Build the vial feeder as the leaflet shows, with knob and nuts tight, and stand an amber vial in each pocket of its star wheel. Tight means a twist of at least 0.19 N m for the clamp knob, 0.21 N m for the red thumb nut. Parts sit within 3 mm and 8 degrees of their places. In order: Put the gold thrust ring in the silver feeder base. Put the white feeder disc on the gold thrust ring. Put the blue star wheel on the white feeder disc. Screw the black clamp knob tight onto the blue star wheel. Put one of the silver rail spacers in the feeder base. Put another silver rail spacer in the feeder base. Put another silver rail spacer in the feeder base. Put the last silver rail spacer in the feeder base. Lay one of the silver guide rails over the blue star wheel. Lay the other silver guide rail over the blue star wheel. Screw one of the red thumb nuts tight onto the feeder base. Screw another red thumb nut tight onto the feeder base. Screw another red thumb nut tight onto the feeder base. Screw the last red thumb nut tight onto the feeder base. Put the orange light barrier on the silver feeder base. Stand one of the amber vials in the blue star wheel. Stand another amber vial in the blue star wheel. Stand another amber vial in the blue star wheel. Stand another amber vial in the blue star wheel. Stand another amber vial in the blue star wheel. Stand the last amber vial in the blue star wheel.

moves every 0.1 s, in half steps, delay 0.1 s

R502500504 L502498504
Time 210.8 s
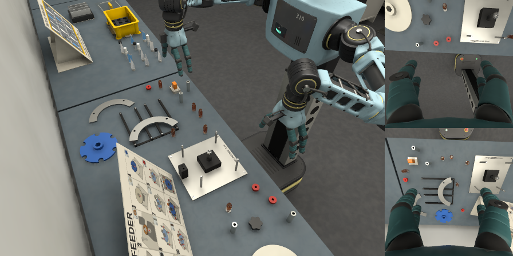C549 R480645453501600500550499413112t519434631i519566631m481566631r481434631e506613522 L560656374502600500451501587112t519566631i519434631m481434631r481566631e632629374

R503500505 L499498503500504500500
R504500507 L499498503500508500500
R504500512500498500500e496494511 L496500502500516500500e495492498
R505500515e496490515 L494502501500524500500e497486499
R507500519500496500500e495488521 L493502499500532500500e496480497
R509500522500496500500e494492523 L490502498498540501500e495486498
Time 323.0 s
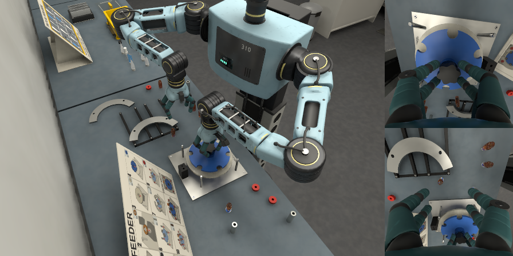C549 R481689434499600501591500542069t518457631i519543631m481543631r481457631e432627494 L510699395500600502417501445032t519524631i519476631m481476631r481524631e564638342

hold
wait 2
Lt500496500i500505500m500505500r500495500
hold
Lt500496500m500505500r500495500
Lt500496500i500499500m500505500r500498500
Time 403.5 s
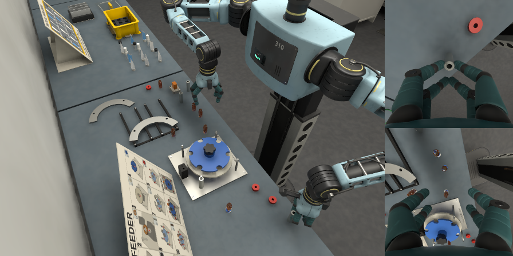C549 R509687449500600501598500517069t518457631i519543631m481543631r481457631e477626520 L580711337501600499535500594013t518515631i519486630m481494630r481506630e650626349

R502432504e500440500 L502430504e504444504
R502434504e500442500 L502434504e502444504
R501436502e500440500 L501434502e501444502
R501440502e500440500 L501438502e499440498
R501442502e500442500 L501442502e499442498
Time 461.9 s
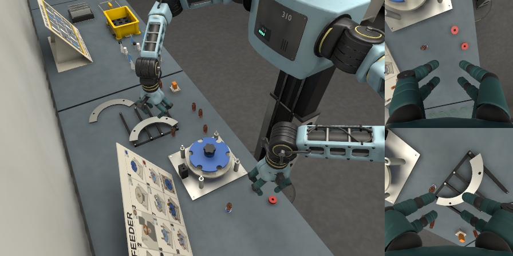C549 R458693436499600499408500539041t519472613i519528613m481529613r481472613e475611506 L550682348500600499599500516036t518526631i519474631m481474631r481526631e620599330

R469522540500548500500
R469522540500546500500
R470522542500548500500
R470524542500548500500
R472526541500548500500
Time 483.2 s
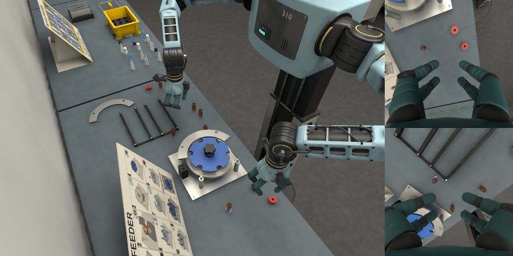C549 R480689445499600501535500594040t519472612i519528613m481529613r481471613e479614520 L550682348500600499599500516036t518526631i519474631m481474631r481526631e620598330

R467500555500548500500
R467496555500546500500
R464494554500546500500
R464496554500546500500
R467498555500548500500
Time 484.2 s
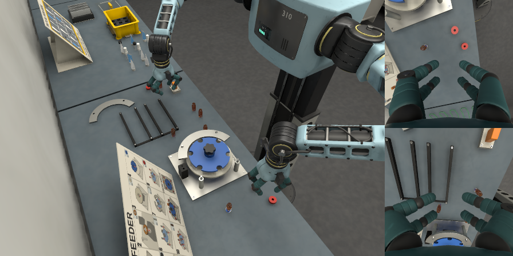C549 R466689465500600501585500553040t519472612i519528613m481529613r481471613e486610537 L550682348500600499599500516036t518526631i519474631m481474631r481526631e620598330

R470498551500546500500
R470498551500548500500
R470498551500548500500
R469498549500548500500
R468498548500548500500
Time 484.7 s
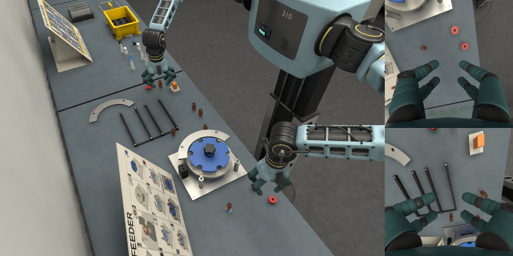C549 R459689475501600501597499524040t519472612i519528613m481529613r481471613e490608542 L550682348500600499599500516036t518526631i519474631m481474631r481526631e619598330

R466498548501548502500
R467498550501546502500
R466500553501546502500
R468500552500546500500
R468500552500548500500
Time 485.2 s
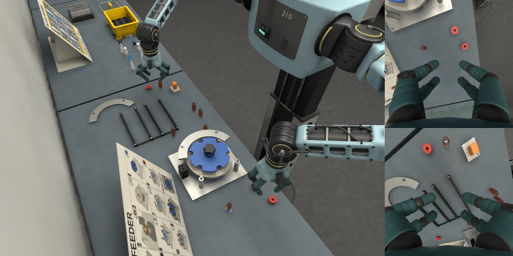C549 R452689484501600501600499492040t519472612i519528613m481529613r481471613e492606545 L550682348500600499599500516036t518526631i519474631m481474631r481526631e619598330

R471500553500548500500
R473500554500548500500
R479502556500548500500
R482504554500546500500
R486506556501546502500
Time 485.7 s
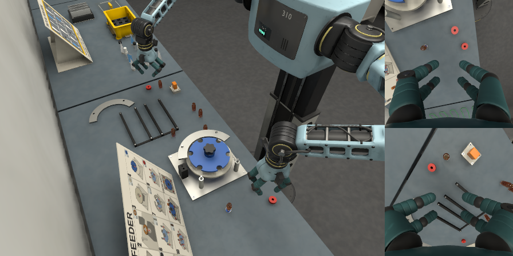C549 R446689494501600500593499463040t519472612i519528613m481529613r481471613e495604548 L550682348500600499599500516036t518526631i519474631m481474631r481526631e619598330

R487506558501546502500
R488506560501548502500
R486506561500548500500
R484506562500548500500
R484506562500548500500
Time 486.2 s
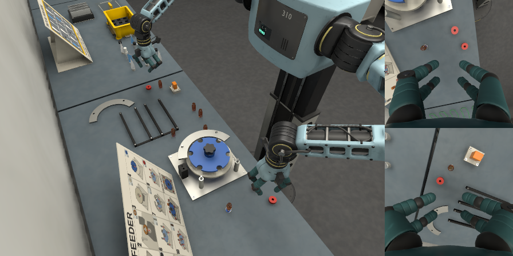C549 R442691506501600500574499433040t519472612i519528613m481529613r481471613e498603551 L550682348500600499599500516036t518526631i519474631m481474631r481526631e619598330

R484506562502546499500
R485506559502546499500
R484506557500546500500
R485508555501548502500
R486508552501544502500
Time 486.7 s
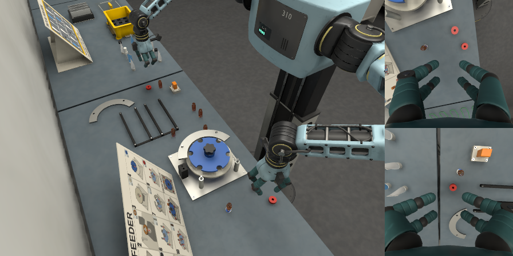C549 R439692518502600500550499413040t519472612i519528613m481529613r481471613e500602553 L550682348500600499599500516036t518526631i519474631m481474631r481526631e619598330

R489506548501540502500
R490504543500534500500
R492502538500530500500
R494502528500522500500
R495502521500516500500
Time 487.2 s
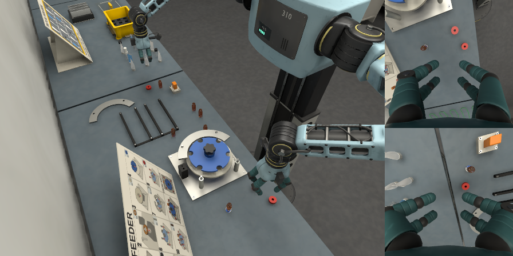C549 R436694527501600499526499404040t519472612i519528613m481529613r481471613e500602553 L550682349500600499599500516036t518526631i519474631m481474631r481526631e619598330

hold
hold
hold
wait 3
R504498500
hold
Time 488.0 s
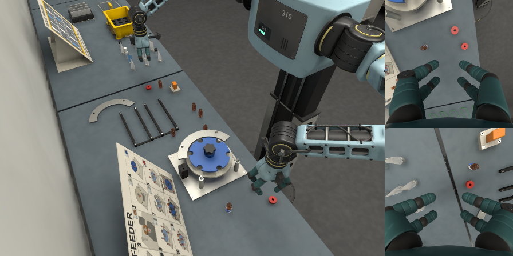C549 R435694531502600499518499402040t519472612i519528613m481529613r481471613e500602553 L550682349500600499599500516036t518526631i519474631m481474631r481526631e619598330

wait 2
R502498499 B501500501
B507496510
B517491527
B529485545
B538482558
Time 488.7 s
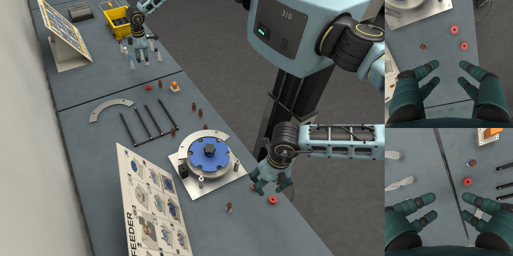C549 R431693526501600499521499402040t519472612i519528613m481529613r481471613e494602550 L552682348499600499598501519036t518526631i519474631m481474631r481526631e620598331

B543480564
B542480563
B536482554
B526487539
B513494520
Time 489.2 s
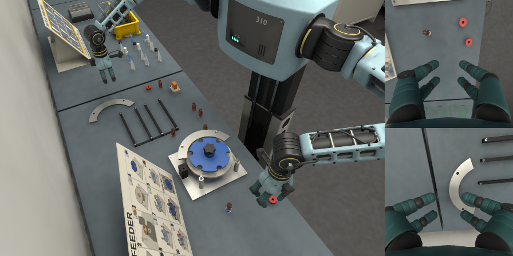C549 R395695489502600500541499409040t519472612i519528613m481529613r481471613e454602526 L550682339501600499592500539036t518526631i519474631m481474631r481526631e623598338

hold
hold
hold
hold
hold
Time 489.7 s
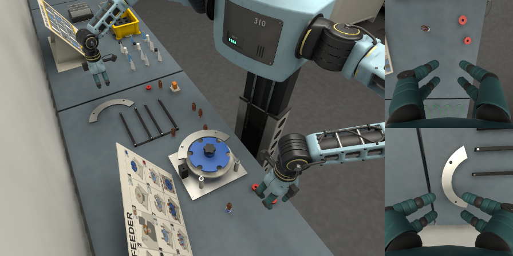C549 R393693483501600500544499410040t519472612i519528613m481529613r481471613e449602522 L554682339500600499590501543036t518526631i519474631m481474631r481526631e624598340

hold
hold
hold
hold
hold
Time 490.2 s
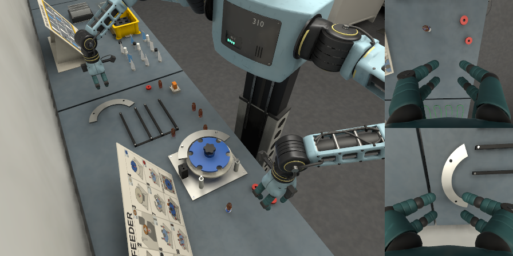C549 R392694482502600500544499410040t519472612i519528613m481529613r481471613e449602522 L552682338500600499591500542036t518526631i519474631m481474631r481526631e624598340

hold
R499510498500496500500
R498520501500492500500
R495538503500488500500
R491552505501484502500
